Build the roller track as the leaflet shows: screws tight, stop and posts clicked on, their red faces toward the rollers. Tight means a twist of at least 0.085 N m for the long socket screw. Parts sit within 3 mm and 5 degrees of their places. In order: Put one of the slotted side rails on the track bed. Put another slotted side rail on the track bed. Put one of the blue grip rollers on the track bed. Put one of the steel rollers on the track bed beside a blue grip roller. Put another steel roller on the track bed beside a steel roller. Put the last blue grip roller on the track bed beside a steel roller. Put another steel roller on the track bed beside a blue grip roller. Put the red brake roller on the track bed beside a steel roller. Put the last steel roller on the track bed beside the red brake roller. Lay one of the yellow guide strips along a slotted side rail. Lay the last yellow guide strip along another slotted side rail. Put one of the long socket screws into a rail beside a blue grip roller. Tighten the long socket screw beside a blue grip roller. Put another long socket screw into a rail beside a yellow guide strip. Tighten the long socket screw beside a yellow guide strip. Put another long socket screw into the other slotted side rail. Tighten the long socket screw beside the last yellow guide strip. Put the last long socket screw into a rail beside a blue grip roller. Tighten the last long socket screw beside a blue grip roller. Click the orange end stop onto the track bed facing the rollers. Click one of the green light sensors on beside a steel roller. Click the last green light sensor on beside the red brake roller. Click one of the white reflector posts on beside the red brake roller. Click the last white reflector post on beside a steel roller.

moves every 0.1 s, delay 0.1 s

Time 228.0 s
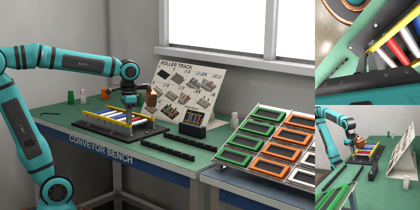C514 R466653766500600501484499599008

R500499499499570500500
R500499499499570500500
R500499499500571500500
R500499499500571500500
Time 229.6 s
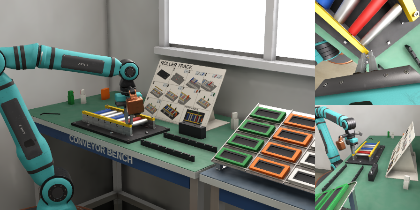C514 R466653766500600501597500525008

hold
R499499500500499500510
hold
hold
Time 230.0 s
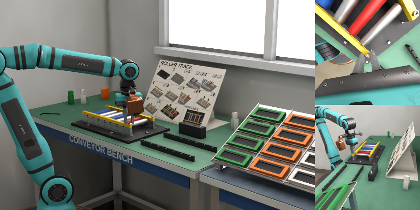C514 R466653766500600501597500525018

R499499500500499499500
hold
hold
hold
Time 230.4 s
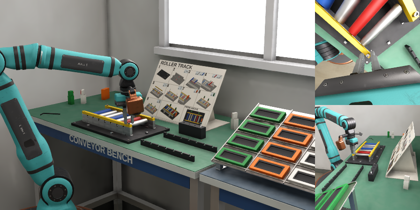C514 R466652766501600501597499526018

R500500499
hold
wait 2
R501488500500499500500
R505477500500495500500
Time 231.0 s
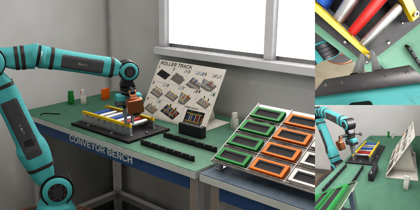C514 R466653766501600501597499526018

R519470499500482500500
R535471499500467500500
R549478499500452500500
R557484499500443500500
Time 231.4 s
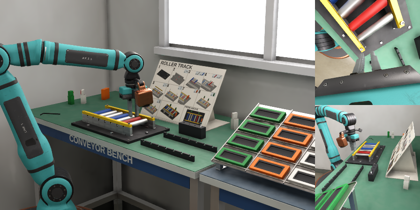C514 R474643766500600501587499548018

R559490499500438500500
R560493498500436500500
R560496498500435499500
R560497498500436499500
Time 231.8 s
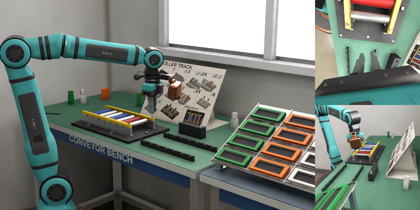C514 R494640766499600501533500595018

R560499499500436499500
R561501499500436499500
R561503499500435499500
R560505498500436499500
